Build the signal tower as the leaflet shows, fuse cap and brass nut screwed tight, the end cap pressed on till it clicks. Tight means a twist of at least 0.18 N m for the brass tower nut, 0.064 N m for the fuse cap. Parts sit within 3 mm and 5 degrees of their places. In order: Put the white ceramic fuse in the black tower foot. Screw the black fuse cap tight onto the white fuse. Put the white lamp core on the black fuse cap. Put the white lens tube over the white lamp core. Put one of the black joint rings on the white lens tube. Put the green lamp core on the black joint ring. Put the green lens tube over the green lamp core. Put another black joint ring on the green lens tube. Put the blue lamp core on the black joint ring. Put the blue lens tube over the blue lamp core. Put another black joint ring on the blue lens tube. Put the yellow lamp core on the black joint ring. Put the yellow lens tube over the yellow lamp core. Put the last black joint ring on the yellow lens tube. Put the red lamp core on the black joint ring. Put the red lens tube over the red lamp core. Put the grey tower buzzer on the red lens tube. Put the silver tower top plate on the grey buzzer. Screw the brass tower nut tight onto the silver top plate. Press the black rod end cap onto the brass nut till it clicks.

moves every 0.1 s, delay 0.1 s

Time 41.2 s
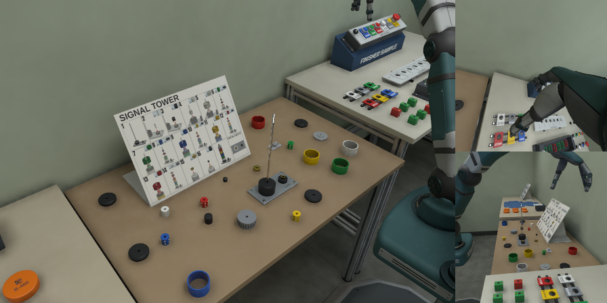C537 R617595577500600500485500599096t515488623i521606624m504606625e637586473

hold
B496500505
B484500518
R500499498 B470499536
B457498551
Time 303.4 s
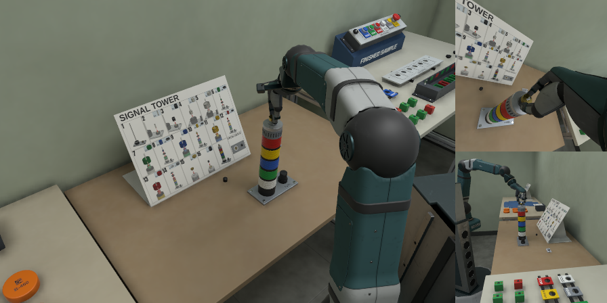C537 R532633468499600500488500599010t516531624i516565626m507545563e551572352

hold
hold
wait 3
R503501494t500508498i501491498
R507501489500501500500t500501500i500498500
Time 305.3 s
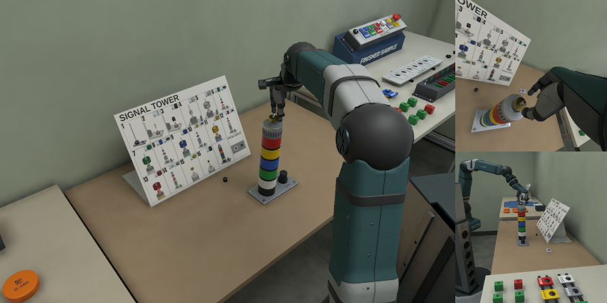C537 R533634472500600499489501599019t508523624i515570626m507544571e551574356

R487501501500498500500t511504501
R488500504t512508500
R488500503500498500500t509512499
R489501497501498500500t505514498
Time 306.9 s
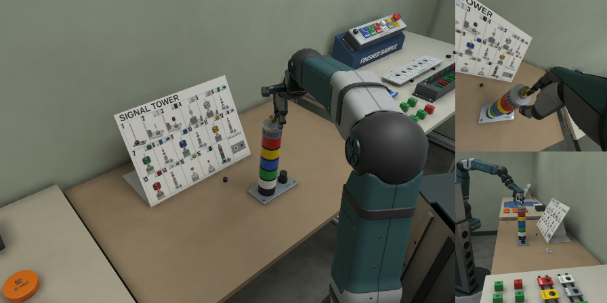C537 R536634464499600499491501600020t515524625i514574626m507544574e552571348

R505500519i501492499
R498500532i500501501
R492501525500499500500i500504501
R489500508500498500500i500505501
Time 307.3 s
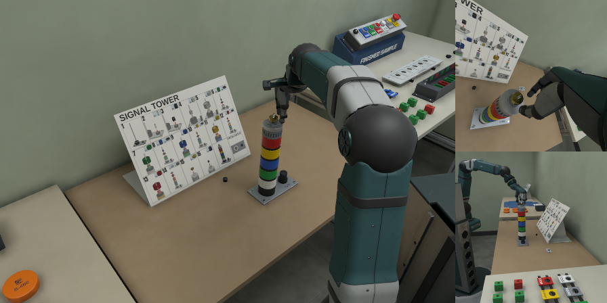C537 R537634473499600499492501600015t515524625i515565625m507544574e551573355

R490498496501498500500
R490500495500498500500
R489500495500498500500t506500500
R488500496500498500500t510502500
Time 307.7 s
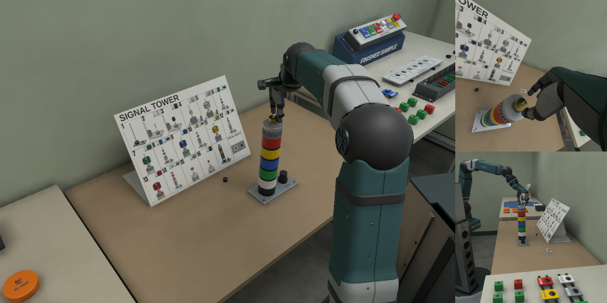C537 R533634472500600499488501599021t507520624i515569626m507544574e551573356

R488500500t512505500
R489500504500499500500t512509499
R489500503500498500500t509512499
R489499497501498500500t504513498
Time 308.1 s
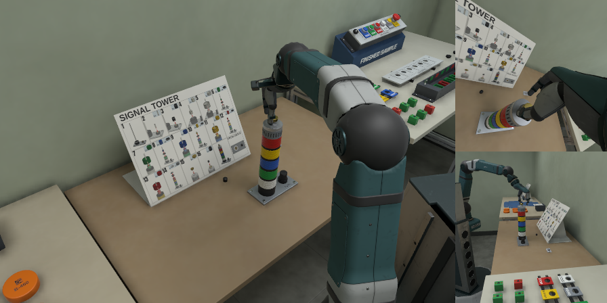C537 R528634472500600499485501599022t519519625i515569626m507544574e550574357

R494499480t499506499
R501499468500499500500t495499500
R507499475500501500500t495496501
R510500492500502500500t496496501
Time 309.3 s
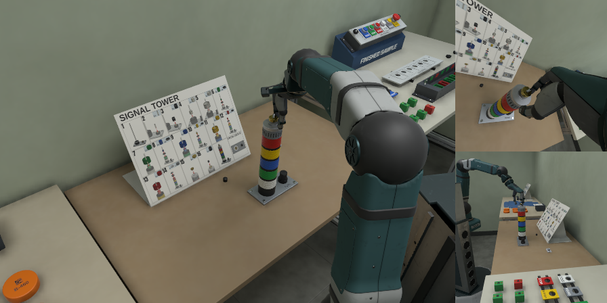C537 R536634464499600500490500600021t515524625i514575626m507544574e552571348

R506500520i501491498
R499501533500500500500i501499500
R493501525500499500500i500503501
R489500508501498500500i500504501
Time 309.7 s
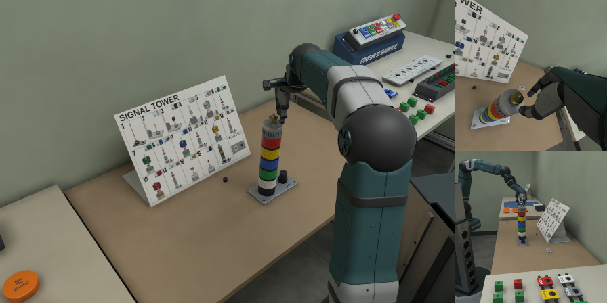C537 R537634473499600498492502600016t515524625i515566624m507544574e551573355

R490499496501497500500
R490499494
R489499496500498500500t506501500i500501500
R488499497500498500500t509502500
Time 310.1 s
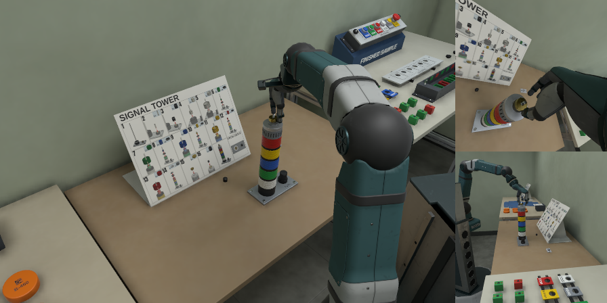C537 R533634472500600499488501599022t507520624i515569625m507544574e551574356

R488500501500498500500t512505500
R488500503t512509499
R488500503501498500500t509513499
R489500497501498500500t504513498
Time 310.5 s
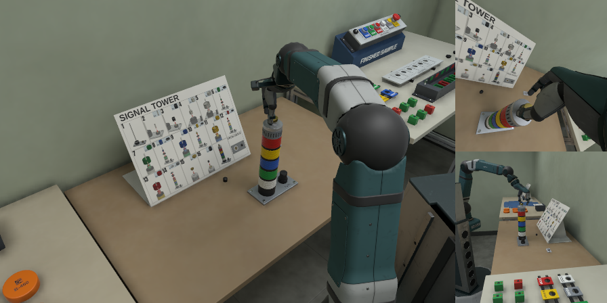C537 R528634472500600499486501599022t519520625i515569625m507544574e550574357

R496500481t500507499
R503499468t496499500
R508499476t495496501
R510500492499502500500
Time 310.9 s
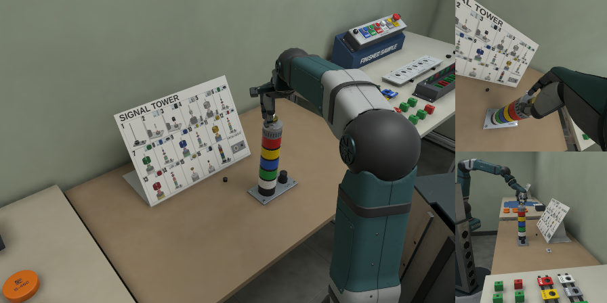C537 R527634463499600500484500599014t519528624i515569625m507544574e550572350

R509501503499502500500
R511500505499502500500t499499500
R514500505500503500500
R517501504500503500500
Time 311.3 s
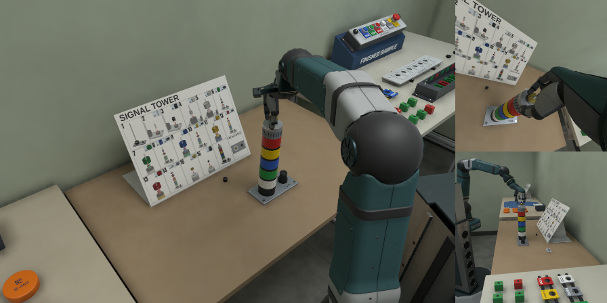C537 R530634464500600499486501599019t516525624i517573626m507544574e551572348

R517501499499503500500t499500500i498494499
R514500496499503500500i498490499
R513500497500503500500i499488499
R513500500500503500500i501487499
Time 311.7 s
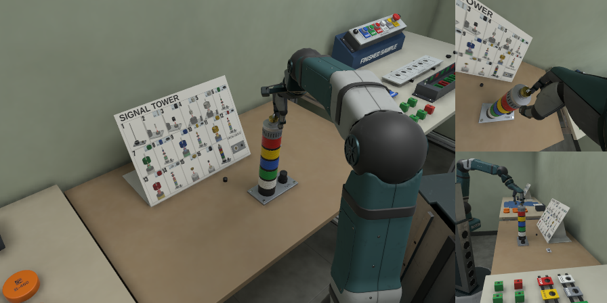C537 R536634464499600499490501600020t515524624i514574626m507544574e552572348

R508500501
Ri501500500
Ri500504500
hold
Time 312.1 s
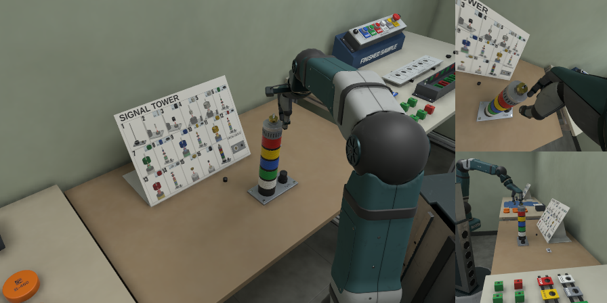C537 R538634464499600499492501600016t515524624i515565625m507544574e552571348

R500500503
R498501518
R496501531i500501500
R492502525500499500500
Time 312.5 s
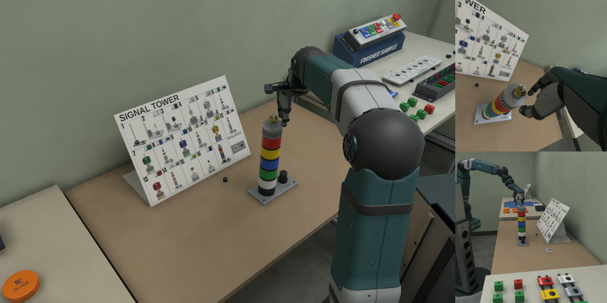C537 R538634469499600499492501600017t515524624i515569625m507544574e552572351

R488501508501497500500
R489499496
R490499494500498500500
R489499495500498500500t506500500
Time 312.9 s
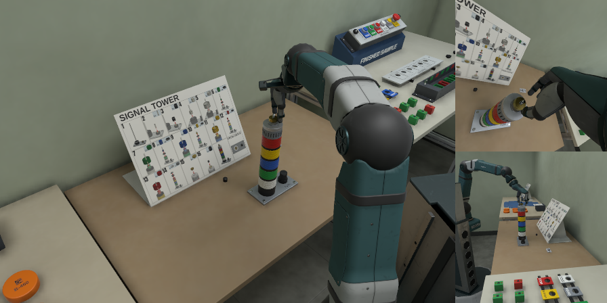C537 R534634473499600499489501599018t509524624i515569625m507544574e551574357

R487499497500498500500t509501500
R487499501500498500500t511504500
R488500504t512508500
R488500504500498500500t508512499
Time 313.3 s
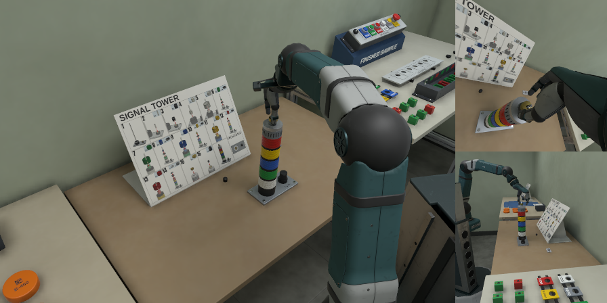C537 R529634471500600499486501599026t515515625i515569625m507544574e550574356

R489499498500498500500t503513499
R495499481t499506499
R502499468t496500500
R508499476t495497500
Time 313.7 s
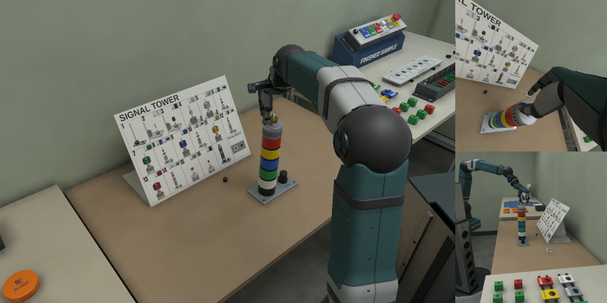C537 R526634467499600499484501599014t520528624i515569625m507544574e550573354

R510500492500502500500
R510501503t498498500
R510500505500502500500
R513500504499503500500
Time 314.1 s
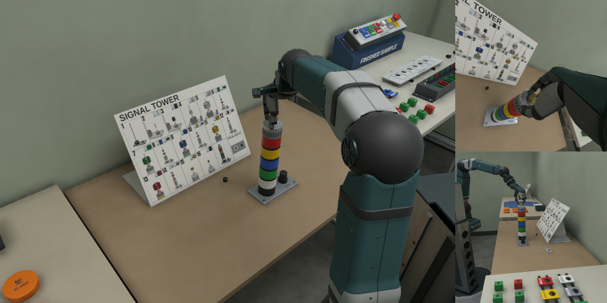C537 R529634464500600500485500599018t516525624i516571625m507544574e551572348

R516501503499503500500i498497500
R515501499500503500500i498493499
R513500495500503500500i499490499
R513500497500503500500i500488499
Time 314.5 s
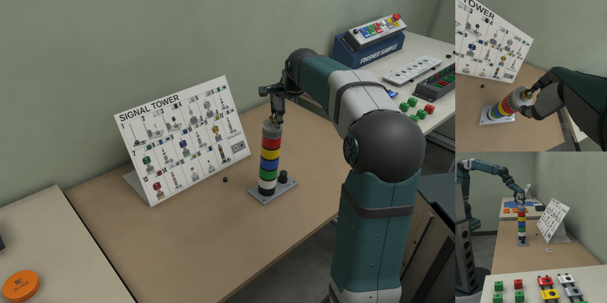C537 R534634464499600500489500599021t515525624i514577626m507544574e551572349

R512501503i502487498
R505501520500501500500i501491498
R498500533i501500500
R493501525500499500500i500504501
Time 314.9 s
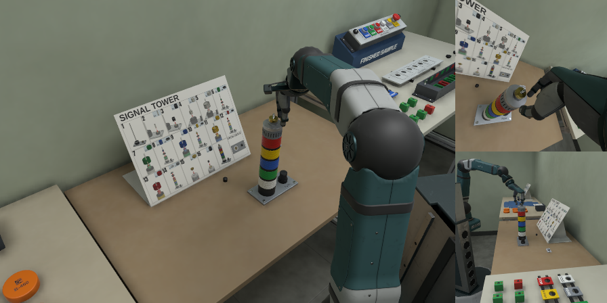C537 R537634469499600499492500600015t515525624i515564624m507544574e552572351

R490500507500498500500i500505501
R490498496501498500500
R491500495500498500500
R489500496500498500500t507500501
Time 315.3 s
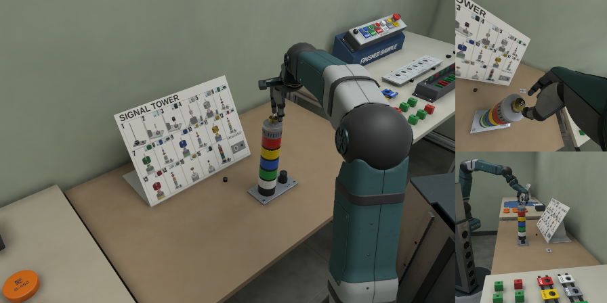C537 R534634473499600499489501599018t508524624i515569625m507544574e551574357

R487500497500498500500t511501501
R487501501500498500500t514504501
R488501504t514509500
R489500503500498500500t510514499
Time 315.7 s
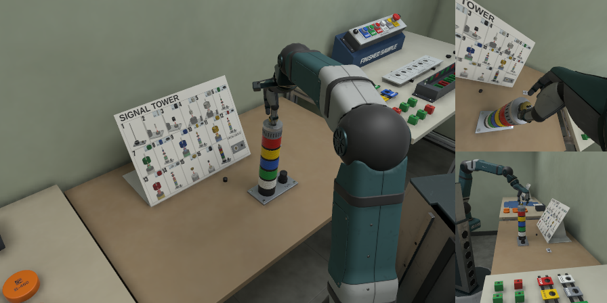C537 R529634472500600499486501599027t516515625i515569625m507544574e550574357

R490499497501498500500t503513498
R495499480t499506499
R502500468t495499500
R509500475500501500500t494496500
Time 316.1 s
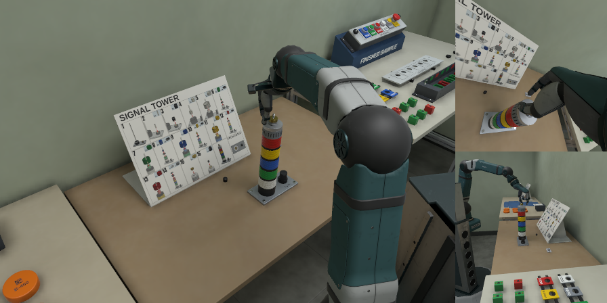C537 R526634467499600500484500599013t521528624i515569625m507544574e550573354

R512500491499502500500
R510500503499502500500
R510500506499502500500
R514500505500503500500
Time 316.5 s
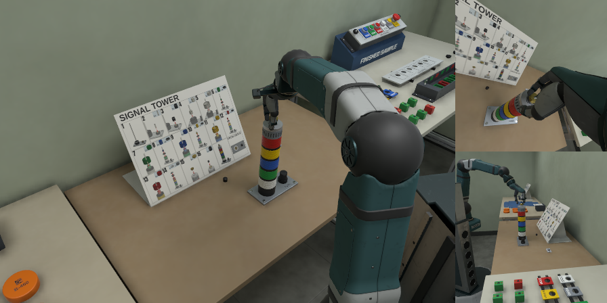C537 R529634464500600499486500599018t516524624i517572626m507544574e551572349

R517500503500503500500
R517500498499503500500i498493499
R513500495499503500500i498490499
R513500497500503500500i500488499
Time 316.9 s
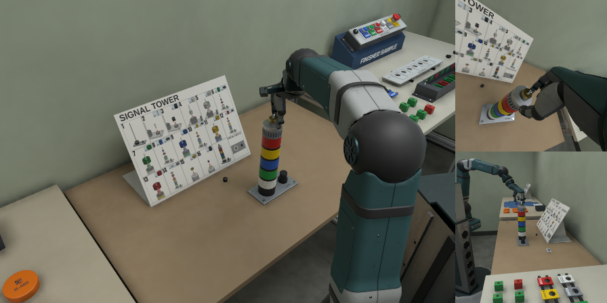C537 R535634464499600499490501599021t516524624i514577626m507544574e552572349

R512500503i501488498
R505500519500501500500
R498501531i500501500
R493501524500499500500i500504501
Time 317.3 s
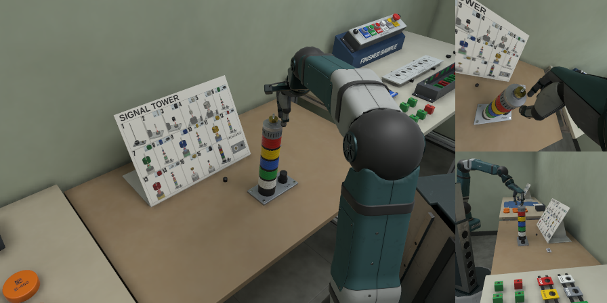C537 R537634471499600499492501600015t516524624i515565624m507544574e551573355

R489500508500498500500
R489499497501498500500
R490500496501498500500i500501500
R489500496500498500500t506501501
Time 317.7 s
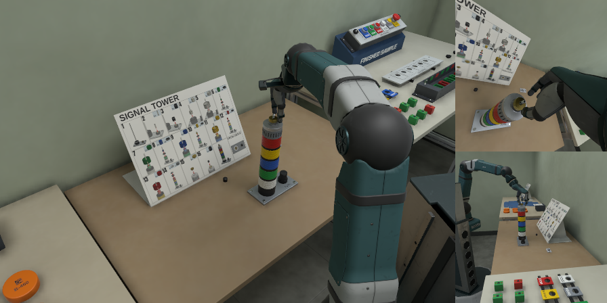C537 R534634472499600499489501599018t509523624i515569625m507544574e551574357

R487500497500498500500t509502501
R487500501500498500500t511505501
R489500504500498500500t511509500
R489500504500498500500t508513499
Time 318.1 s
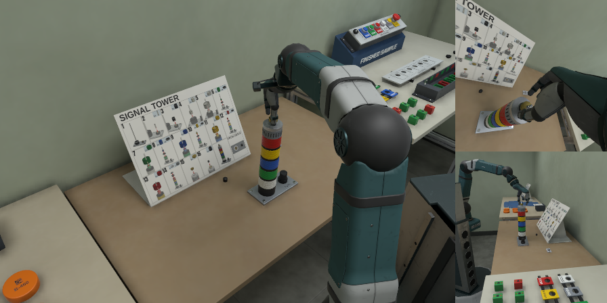C537 R529634471500600499486501599026t515516625i515569625m507544574e550573356

R489500497t503513498
R495500480500499500500t500508498
R502499467t496499500
R508499475500501500500t495496500
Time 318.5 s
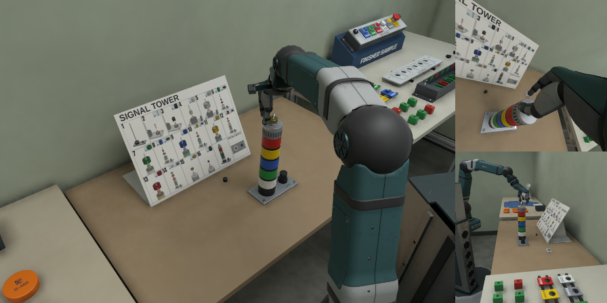C537 R527634465500600499484501599013t519529624i515569625m507544574e550572350

R511500492500502500500t496495501
R510501504499502500500
R510500506499502500500
R513501505500503500500
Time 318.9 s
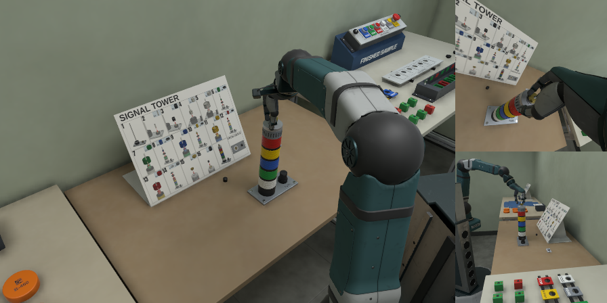C537 R529634463500600499486501599017t516524625i517569625m507544574e551571348

R517501503500503500500
R518501499500503500500
R515501496500503500500i498490499
R513500497499503500500i499488499
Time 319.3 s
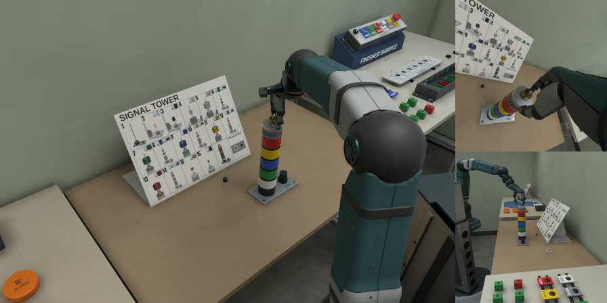C537 R535634464499600500490500599022t516524625i514577626m507544574e552571348

R513500500499503500500i501487499
R509500502i501491499
Ri501500500
Ri500503500
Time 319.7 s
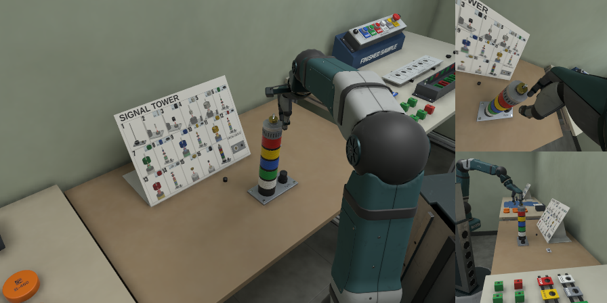C537 R538634464499600499492501600016t515524625i515565625m507544574e552571348

Ri500504500
R500500503i500503500
R497500515
R494501525500499500500
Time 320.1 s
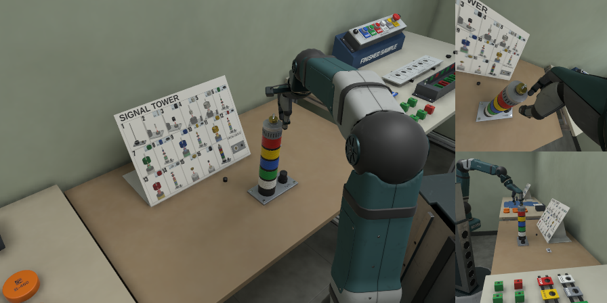C537 R538634465499600499492501600017t516524625i515569625m507544574e552572349

R492502519
R490500507501498500500
R489498499501498500500
R489500497500498500500
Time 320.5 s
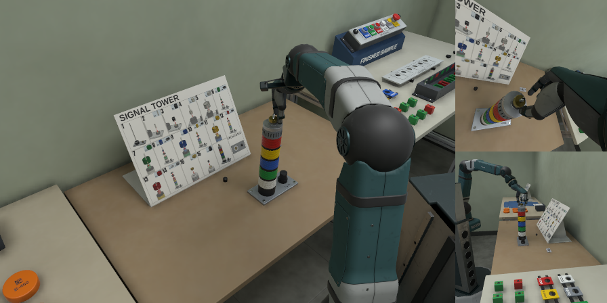C537 R535634472499600499490501600019t513523625i515569625m507544574e551573356

R489501498500498500500
R489500499500498500500t506504499
R488500502500498500500
R487500504500498500500t507508499
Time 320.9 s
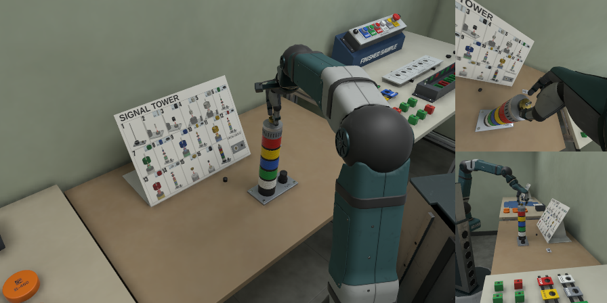C537 R531635471500600499487501599024t512518625i515569625m507544574e550573356

R488500502500498500500t506511499
R490500497500498500500t503511499
R496500485t501507499
R501500475t498499500
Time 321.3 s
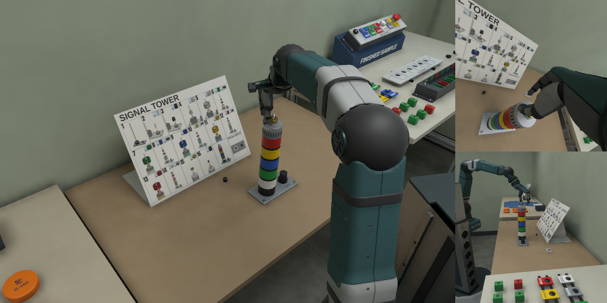C537 R526635470500600499484501599014t519527624i515569625m507544574e549574356

R506500481500501500500t497496500
R510500493500502500500t497496501
R510501501500502500500
R510500502500502500500
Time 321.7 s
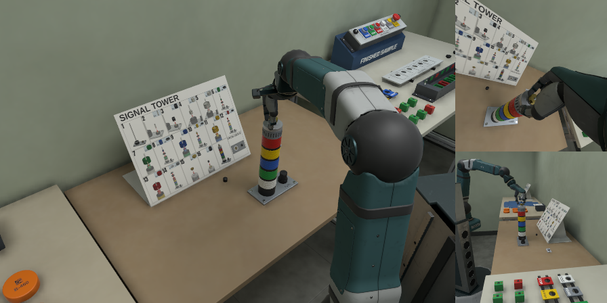C537 R529635464499600499485501599017t516525624i516570625m507544574e551572349

R513499501500503500500i499499500
R514500501
R514500499499503500500i498493499
R514500498499503500500i499490499
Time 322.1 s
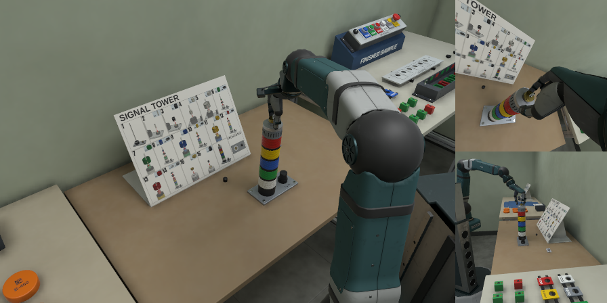C537 R533635465499600500488500599021t516524625i515577626m507544574e551572349

R514500499500503500500i500488499
R511500503i501489499
R505500515i501493499
R499500525i500501500
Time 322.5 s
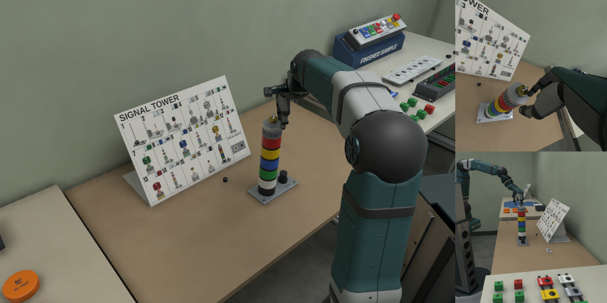C537 R537635467499600499492500600015t516524625i515565625m507544574e552572351

R494500519500499500500i500504500
R491500506500498500500
R490499498500498500500
R489500498500498500500
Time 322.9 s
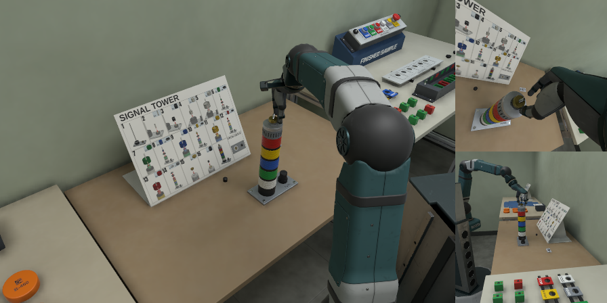C537 R535635472500600499490501599017t513524625i515568625m507544574e551573356

R489500498500498500500
R489500498500498500500t507502499
R488500500500498500500t510504499
R488500503t509508499
